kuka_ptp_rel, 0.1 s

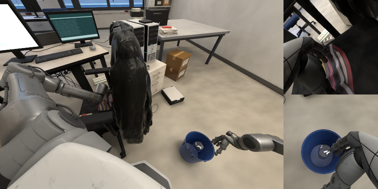R joints 63 62 -99 84 -90 35 -133, 540 -272 477, -44 27 -86, 88 -7 -47, 91, tips 10 -3 134, 25 105 136, 7 105 136, -11 105 132. L joints 19 90 -68 109 19 -54 118, 461 626 526, -3 6 -100, -62 -78 -2, 82, tips 10 0 134, 25 -100 135, 6 -98 135, -11 -99 131. Torso joints 477. Camera 122 43 1177, 59 37 -72, 53 -85 0

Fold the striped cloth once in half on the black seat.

R: GRIP(91.4)
L: PTP_REL {A1 -0.34, A2 -0.09, A3 0.15, A4 1.37, A5 -0.90, A6 -1.03, A7 0.63}
L: GRIP(65.5)
L: SET_thumb({thumb_x 0.7, thumb_y -3.5, thumb_z -0.1})
L: SET_index({index_x 0.2, index_y 3.3, index_z -0.1})
L: SET_middle({middle_x 0.0, middle_y 3.4, middle_z 0.0})
L: SET_ring({ring_x 0.0, ring_y 3.4, ring_z 0.0})
